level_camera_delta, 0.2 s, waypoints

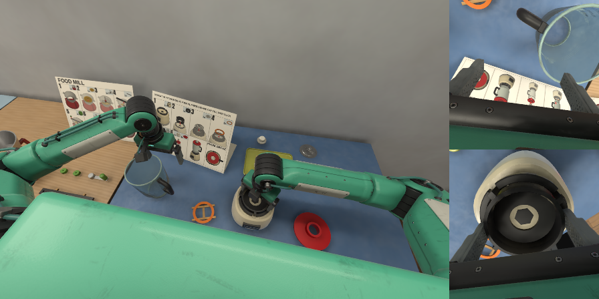R 115 615 223, 0 100 0, 76 0 -65, 104. L -212 520 332, 0 100 0, -98 0 20, 110. Base. Head 12 54. Camera 1569, 0 82 58, 100 0 0

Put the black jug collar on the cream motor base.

R500505499500500500490 L500500500 B500501500 E501500
